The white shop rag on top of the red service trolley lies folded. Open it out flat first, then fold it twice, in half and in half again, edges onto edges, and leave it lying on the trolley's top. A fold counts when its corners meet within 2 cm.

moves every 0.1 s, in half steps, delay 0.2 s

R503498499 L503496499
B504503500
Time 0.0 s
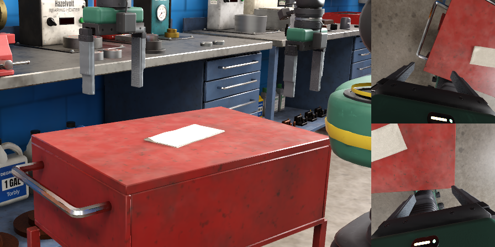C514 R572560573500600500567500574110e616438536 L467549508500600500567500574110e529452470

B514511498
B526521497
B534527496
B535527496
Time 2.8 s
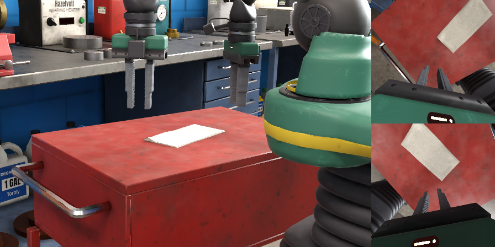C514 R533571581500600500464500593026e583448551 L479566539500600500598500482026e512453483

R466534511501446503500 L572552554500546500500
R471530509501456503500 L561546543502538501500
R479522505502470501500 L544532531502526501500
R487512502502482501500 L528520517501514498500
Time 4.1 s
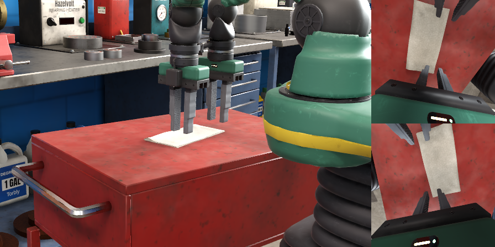C514 R522582585500600500421500561026e575460561 L500582556500600500579500439026e514463497

hold
hold
hold
R501510498 L499510497499500497500
R501522498499500497500 L499522497
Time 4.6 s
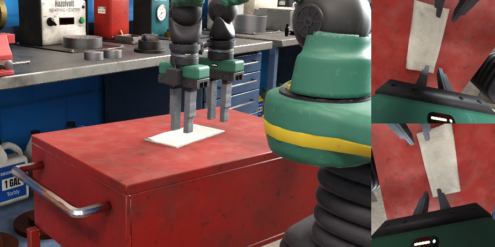C514 R522581585500600500421500561026e575460561 L500581555500600500579500439026e514462497

R501526498497498497500 L498528499499498497500
R500524500 L500526500497498497500
R501518498 L501518498
R501510498 L501510498
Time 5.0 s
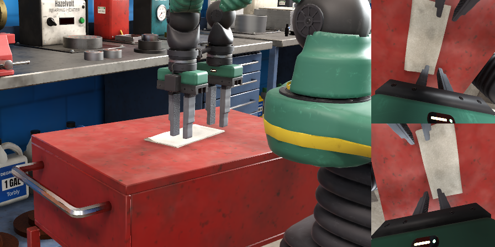C514 R522585585502600498420502560026e574463562 L500585555501600499580498440026e513465498

R501506498 L501506498
R501504498500500500500 L501504498
R501502498 L501502498
hold
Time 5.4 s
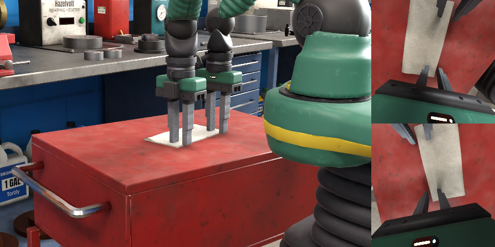C514 R522589585502600498420502560026e572465563 L500589556502600498580497440026e512468500

hold
R501500498501500498497 L501500498500500500497
hold
hold
R501500496500500500497 L501500496500500500497
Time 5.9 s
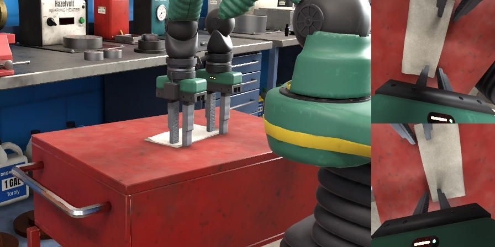C514 R522589585502600498420503560026e572466563 L500589556502600498580497440026e512468500

hold
R501500496498500499497 L501500498500500500497
hold
R501500498500500500497 L503500499501500498497
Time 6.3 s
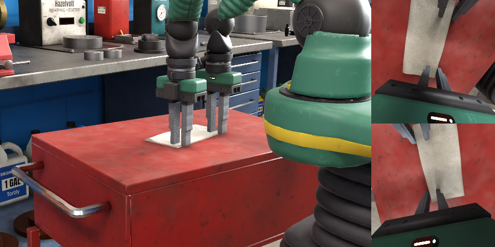C514 R522589585502600499420502560020e572466563 L500589555502600498580498440020e512468500

hold
hold
hold
hold
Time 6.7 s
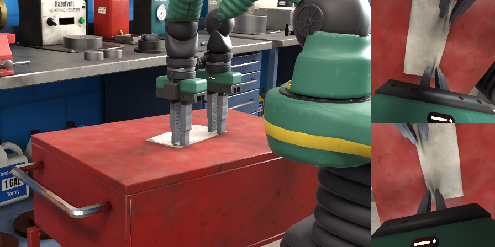C514 R522589585502600499420502560015e572466563 L500589556502600499580498440014e512468500

R503498499490500488497 L501498498490500488497
R501496498481500476508 L501496498481500476496
R498496499479500471497 L498496499479500471497
R499496497480500473500 L498496499480500473500
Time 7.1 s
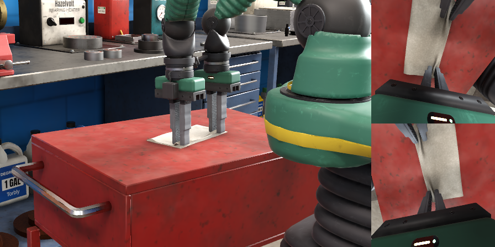C514 R522589585508600494421509560012e571467564 L500589555508600494580490440010e510470500

R502498494487500483497 L501496498487500483497
R504500495494500493500
hold
hold
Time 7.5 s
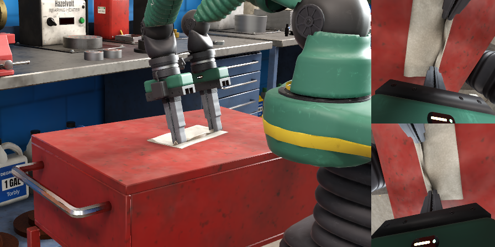C514 R522589585523596483424528558003e566479567 L499589556523596483577472442003e505482503

hold
L501498498500500500508
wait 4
R512496490501500503500 L512496490501500503500
R524494481504500506500 L524494481504500506500
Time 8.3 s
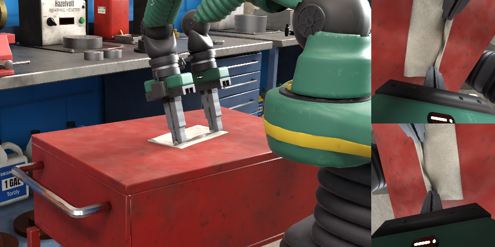C514 R522588585522596483424528558003e566479568 L499588556523596483577472442003e505482503

R539486469507500509500 L539486469507500509500
R547474464510500512500 L547474464510500512500
R536460473512500515500 L536460473512500515500
R516450487510500514500 L513450488510500512500
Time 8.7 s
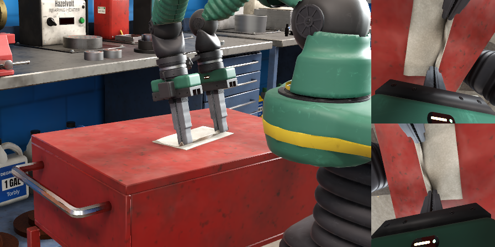C514 R526588581519597485423524559003e569472566 L504588552519597485578476442003e507474501

R486444510507500509500 L486444510507500509500
R462442529504500506500 L463444527504500506500
R447452540 L445452540
R441468545 L439466546
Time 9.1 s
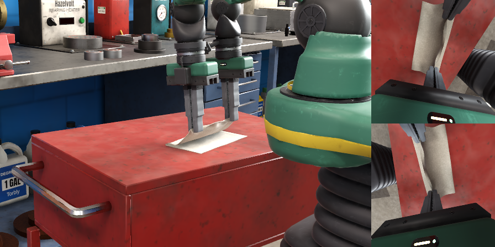C514 R530578579509599493421511560003e577458561 L507578550509599493579489440003e513461495

R437488545 L436488547
R437504545 L439506546
R442522543 L442524543
R447536540 L447534540
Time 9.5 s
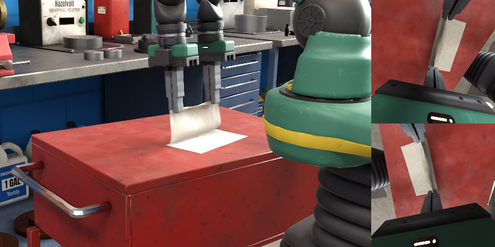C514 R518571588508599493421511560003e573464563 L495571559509599494579489440003e510467497

R459546532 L457546531
R468550524 L468552524
R477546517 L477546517
R483536513 L483536513
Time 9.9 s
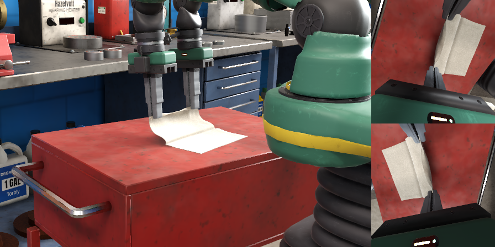C514 R506578597509599493421511560003e564480567 L483578568509599493579489440003e506482504

R489522507 L489522507
R493512502 L495512502
R497504501 L498504499
L501500498
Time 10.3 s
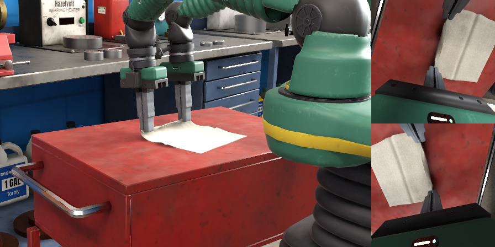C514 R502587600509599493421511560003e560492568 L479587571509599493579489440003e506493508

hold
hold
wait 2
L503496497
hold
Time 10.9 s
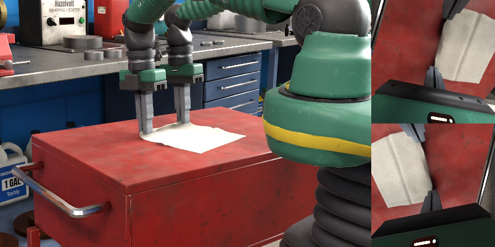C514 R501588601508599494421510560003e560493568 L479588571508599494579490440003e506494508

hold
hold
R501494498502500501528 L501494498500500500528
R501492498 L500492500501500503500
R497484501504500506500 L497484501505500508500
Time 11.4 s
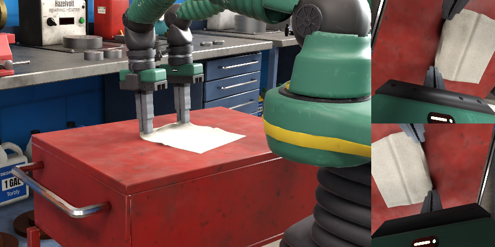C514 R501588601508599494421510560003e560493568 L479588571508599494579490440003e506494508

R495476502509500512500 L496476501509500512500
R497470501509500512500 L498472499509500512500
R500472500507500509500 L498472499505500508500
R500482500 L498482499503500503500
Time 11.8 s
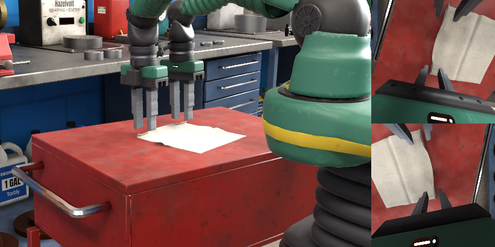C514 R500585601503600498420504560031e562488567 L478585572503600498580497440031e506488507

hold
hold
hold
R501514498 L500514500
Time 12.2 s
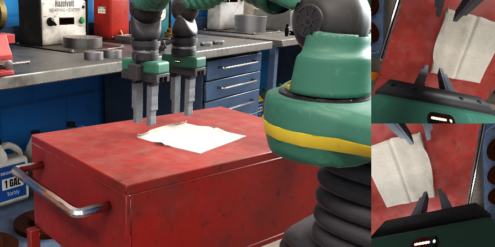C514 R500582602500600500420500560031e563482567 L477582572500600500580500440031e507484505

R498530499 L499530502
R496534501 L497534503
R496526501 L497526501
R501514498 L501514498
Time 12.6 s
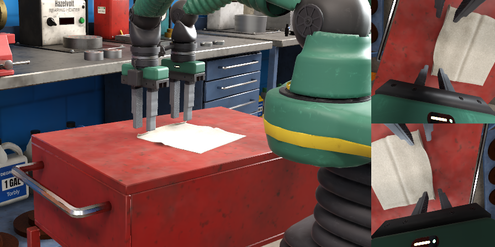C514 R499586602500600500420500560031e563485567 L477586573500600500580500440031e507487506

hold
hold
L501496498
hold
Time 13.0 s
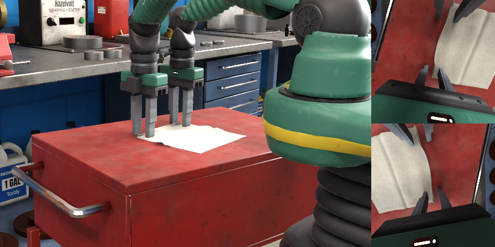C514 R499589602500600500420500560031e562488568 L477589573500600500580500440031e506490507

R501496498500498500495 L501496498502500501495
hold
R503496497500500500495
L501498496500500500495
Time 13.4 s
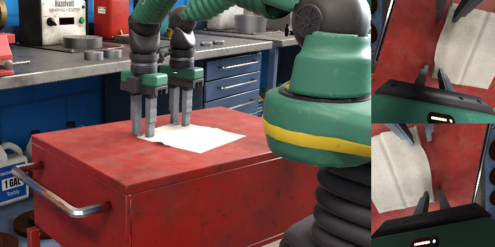C514 R499589602500600500420500560026e562488568 L477589573500600500580500440026e506489507

R501498498500500500495
L501498498500500500495
R501496496500500500495
L503496499500502500495
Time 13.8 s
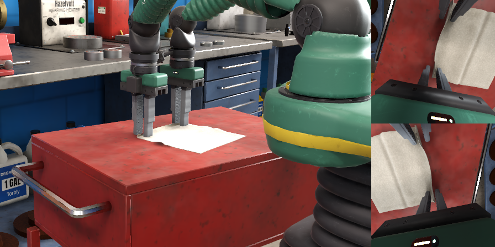C514 R499589602500600500420500560016e562488568 L477589573500600500580500440016e506489507

R503496499500500500497 L503496497
L503496497500500500497
R501498498500500500497
L501498498500500500497
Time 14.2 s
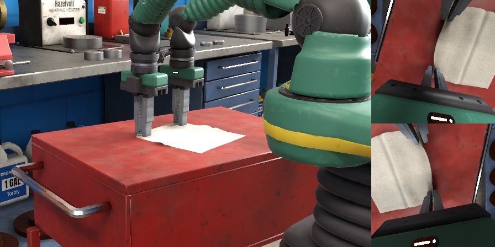C514 R499589602500600500420500560006e562488568 L477589573500600500579500439006e506489507

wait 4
L501496498500500500504
hold
L501498498e494510498
Le489512496
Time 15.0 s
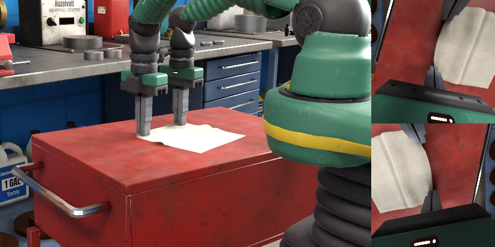C514 R499589602500600500420500560002e561488568 L477589573500600500580500439002e506489507

Le488512493
R503492497 L503492497
R506484496 L507484494
R512468490 L512468490
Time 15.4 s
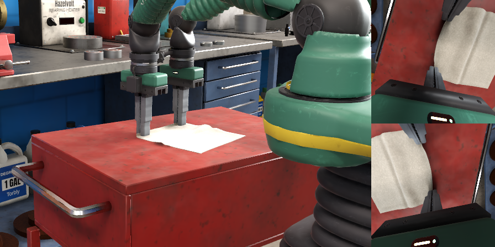C514 R499589602500600500420500560002e561488568 L477589573500600500580500439002e504490506

R521452484 L521450484
R532440476 L533438474e503442474
R544436467500500500500 L543434465e507432469
R553440460501500503500 L554440458501500503500e516424463
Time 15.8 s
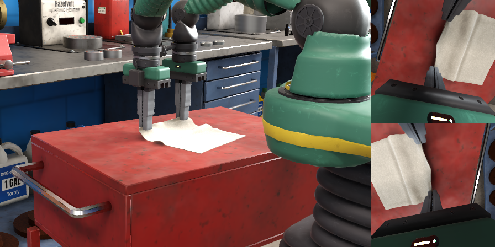C514 R501584600500600500420500560002e564481567 L479584572500600500580500439002e505483504

R560448454503500503500 L561450454502500505500e525422460
R563468451504500506500 L565468451504500506500e535426464
R565490449505500508500 L567488450505500508500e541436470
R565512451509500512500 L565512449509500512500
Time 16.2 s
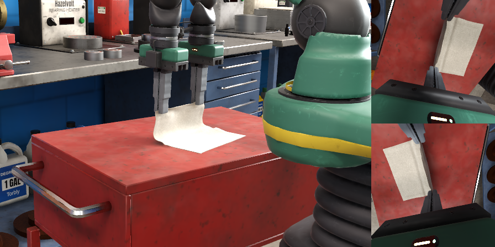C514 R511572593498600502420497560002e573463562 L489572564497600502580503440002e508466495

R561530454512500515500 L562532452512500515500
R553540460513500517500 L552542457513500517500
R541542468514500520500 L542544466514500520500
R530536477513500517500 L532536477513500517500
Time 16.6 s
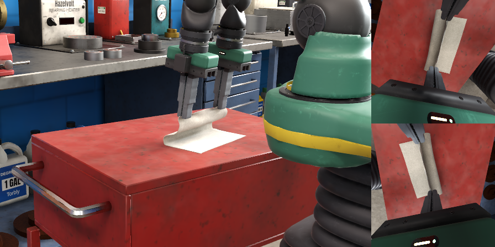C514 R525574583489599508421486559002e582450554 L503574554489599509579514440002e519454490

R518524485509500512500 L521524484509500512500
R507512492506500507500 L510512491504500506500
R504502495
hold
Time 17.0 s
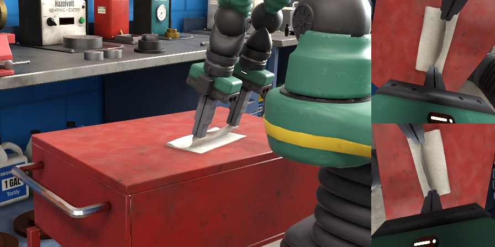C514 R531582578477596517423472558002e580448547 L510582548477596517576528442002e533451495

R501496498
L501496498501500503500
hold
hold
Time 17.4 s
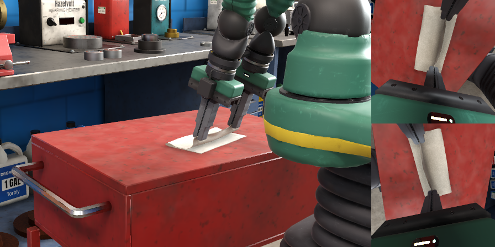C514 R532583577476595518424470557002e579448546 L510583548477596518576529442002e534451495

hold
hold
L501498498
Le480502497
R501498498
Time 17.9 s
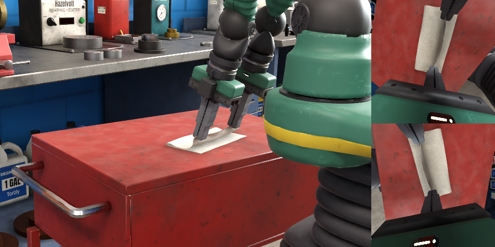C514 R532583577476595518424470557002e579448546 L510583548476595518576530442002e536451496

R507502494 L507502494
R514506490 L514506490501500498500
R519510488499498497500 L519510488499498497500
R517514489 L517514487
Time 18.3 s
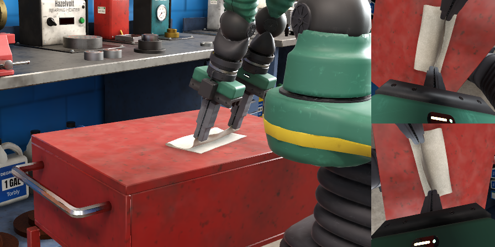C514 R532584577476595518424470557002e578448546 L511584547476595518576530442002e534451495

R512516491499500497500 L512516491498500499500
R507512494 L506512496
L503504497
hold
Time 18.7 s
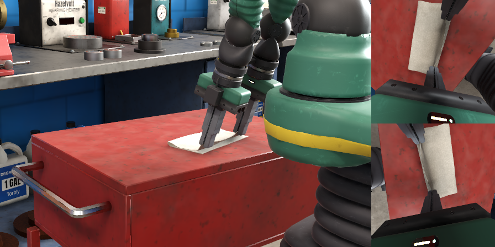C514 R535587575478596517423472557002e577449545 L514587546477596517577528443002e536452497

hold
L501498498
R501498498500500500539 L501498498501500498539
hold
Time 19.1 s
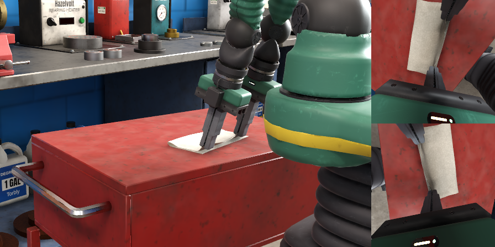C514 R536588575478596517423472557002e576450545 L514587546477596517577528442002e536453498

R501494498 L501496498
R501490498497500497500 L501490498499500497500
R503486497496500494500 L501484496496500494500
R503476497490500486500 L497480490491500490500
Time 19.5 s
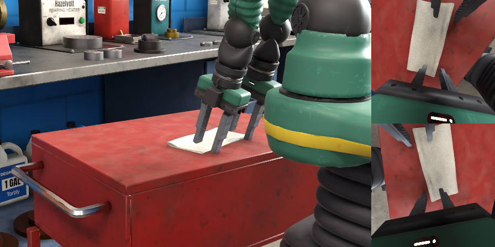C514 R536587575478596516423473557041e576450545 L514587546478596517577528442041e535452498

R501468496486502480500 L493474485488500485500
R493468495485516484500 L486464476487500483500
R484476490486536491500 L478454466486500480500
R469484485489566496500 L473452456486500480500
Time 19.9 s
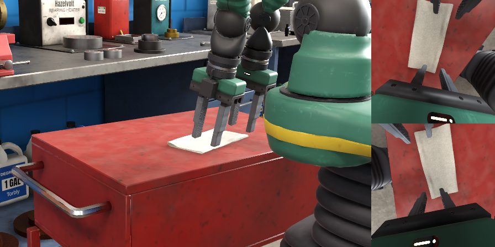C514 R536582575489599509422485561041e582449551 L513583544486598510579517441041e526452492

R457488482492592499500 L470454453489500483500
R454494481494602498500 L467458450493500489500
R456496482494600498500 L465460449496500494500
R457500482494594500500 L465462449497500497500
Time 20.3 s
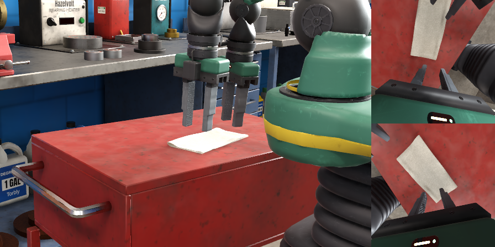C514 R529580572495600506464493593041e578450549 L507573535498600502580503440041e516449481

R461502484494588500500 L465464449
R467506486494578500500 L468468454e499486457
R470506489496568501500 L472474460
R479506492496548501500 L479482469
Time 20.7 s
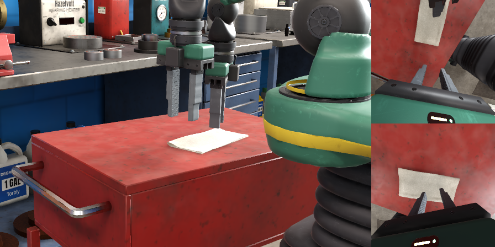C514 R520580568500600503530498595041e569454543 L499566525500600501580501440041e516444470

R488504493497530501500 L488488481
R496500499499514502500 L497492490
hold
R502498501500500500500 L503498499
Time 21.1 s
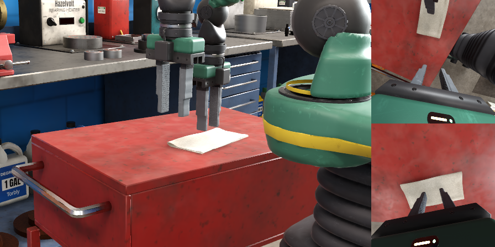C514 R515582567500600500559500581041e565458541 L495563519500600501580500440041e516442464

R503498499
hold
hold
L502496501
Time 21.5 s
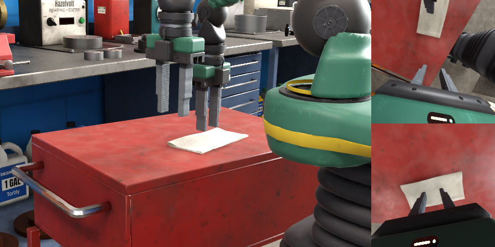C514 R515582567500600500559500580041e564458541 L495563519500600500580500440041e516442464

R504496501 L501496503
hold
L502498501
hold
hold
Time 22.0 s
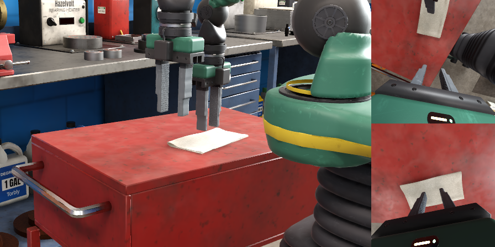C514 R516582567500600500559500580041e565458541 L495563519500600500580500440041e516442464

R505510498
R507520498
R507526498
R507524498499498502500
R505520498
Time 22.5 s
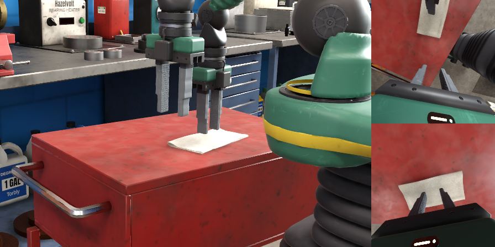C514 R516585567500600500559500580041e564459542 L495563519500600500580500440041e516442464

R504514499
R503508499
hold
hold
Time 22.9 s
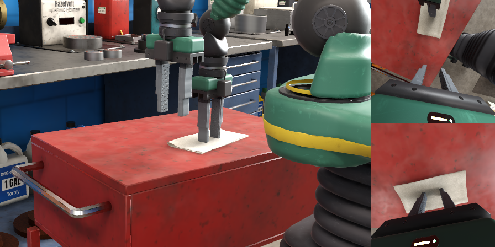C514 R517589567500600500559500581041e562461543 L495563519500600500580500440041e516442464

hold
R502502501500500500497
hold
R503502499500500500497
hold
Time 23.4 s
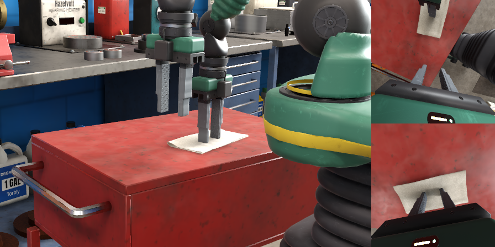C514 R517589567500600500559500581039e562461543 L495563519500600500580500440041e516442464

R503502499500500500497
hold
R503502499500500500497
hold
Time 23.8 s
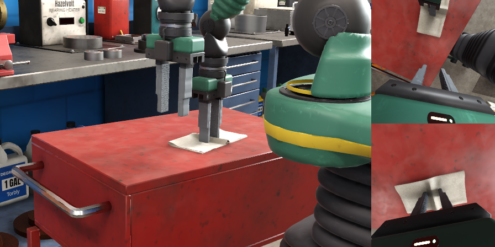C514 R517589567500600500559500581033e562461543 L495563519500600500580500440041e516442464

R504502499498500499497
hold
R502502501500500500497
hold
